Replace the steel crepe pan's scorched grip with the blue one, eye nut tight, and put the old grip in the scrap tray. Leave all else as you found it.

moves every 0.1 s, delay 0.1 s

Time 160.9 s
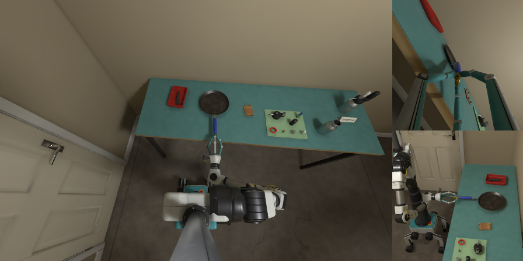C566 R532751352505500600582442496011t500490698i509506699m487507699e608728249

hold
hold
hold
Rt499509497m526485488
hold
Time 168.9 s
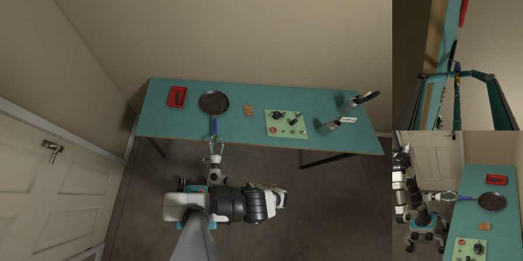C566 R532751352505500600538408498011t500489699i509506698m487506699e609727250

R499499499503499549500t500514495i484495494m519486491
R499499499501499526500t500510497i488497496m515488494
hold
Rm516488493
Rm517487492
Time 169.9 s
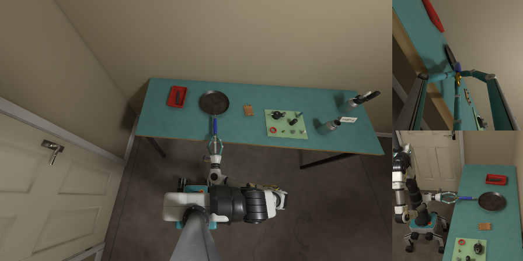C566 R532751352504500600580440497015t500488699i511507699m486508700e609727249

R500499500499500470500t500498500i502501500m498501500
R500499500498500450500t500494500i504502500m496502500
R500499499498500434500m498501500e505496507
R500499499497500428500i503501500m500501500
R500499499497500426500
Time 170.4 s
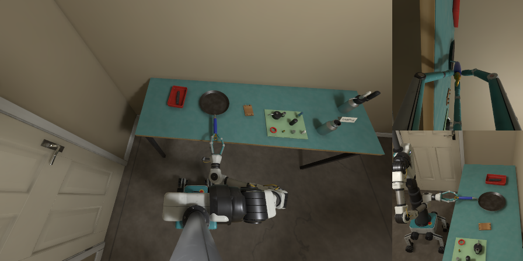C566 R532751352504500600532405499024t500482699i515510699m482510700e609727250

R500499500497500426500e505495508
R499499499497500426500
R499499499497500426500
R499499499497500425500e504495508
R499499499497500425500
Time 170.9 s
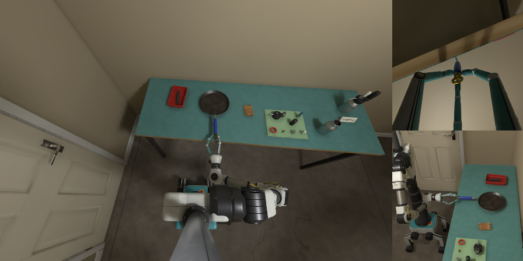C566 R532751352504500600430428503025t500482699i516510699m483510700e610726253

R499499499498500425500
R499499500498500426500e503496509
R499499499497500426500
R499499499497501426500t500499500
R499499499497501426500e503495508
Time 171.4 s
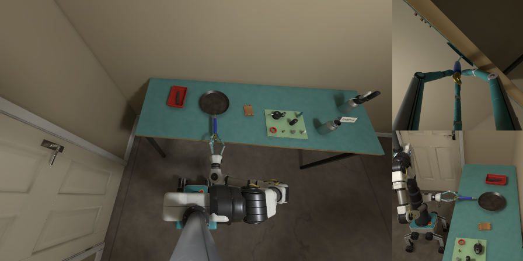C566 R532751352504500600405531504025t500482699i516510699m484510700e611725257

R499499499498500426500
R499499499497500426500
R499499499497500425500e503496509
R498499498497500426500
R498499499497500426500
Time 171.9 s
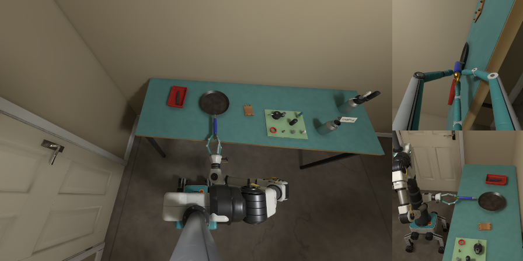C566 R532751352504500600484599501025t500481699i516510699m484510700e611724260

R499499499498500426500e502495510
R499499499498500425500
R499498499498500425500
R499499499497500426500e503495510
R499498499497500426500
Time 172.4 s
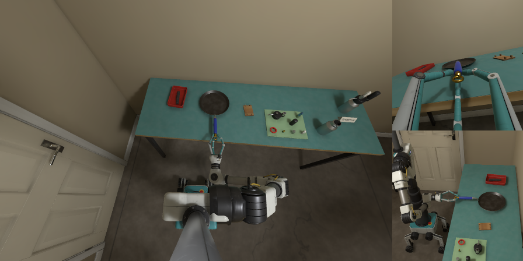C566 R532751352504500600581558497025t500481699i516510699m484510700e612722264

R499499499497500428500
R499499499498500448500
R499499499499500472500
hold
R499498499500500498500
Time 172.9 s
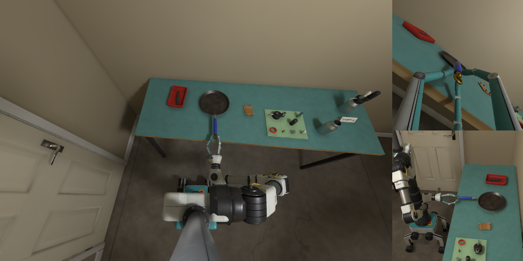C566 R532751352504500600599484496025t500481699i516510699m484510700e612721267

hold
hold
R499499499t500502500i499499500m503498499
R499499499500500501500t500505500i497498500m505497499
R499499499500500502500m505497500
R499499499500500504500t500505500i496498500m504498500
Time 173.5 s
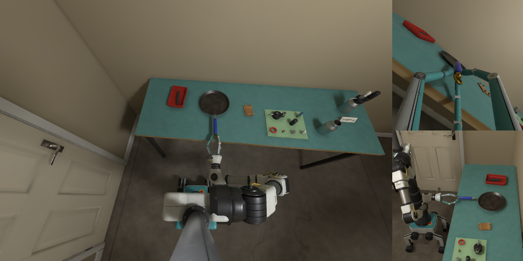C566 R532751352504500600599483496021t500483699i515509699m486508699e612721267

R499499500501500509500t500505500i496498500m499500500
R499499500501500518500t500505500i496498500e501498500
R499499500502500536500t500502499i497498499m504497499
R500499500502500554500t500506497i491494496m511494496
R500499500503500567500t500507497i490495496m511494496e501501491
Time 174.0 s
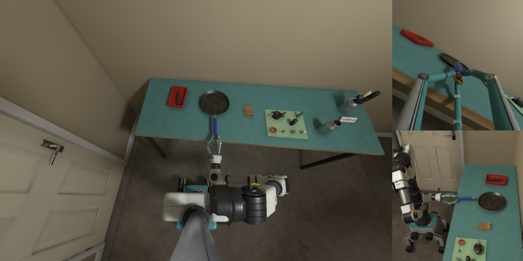C566 R532751352504500600600504496015t500488700i512507700m487507699e612721267

R499499499503500572500t500509497i488496496m511493496
R499500499503500573500t500510496i485498495m511490495
R499500499503500573500i483497495m512489495e501502491
R499500499503500573500t500511496i482497494m512488494
R499500499502500573500t500513496i480496493m515487493
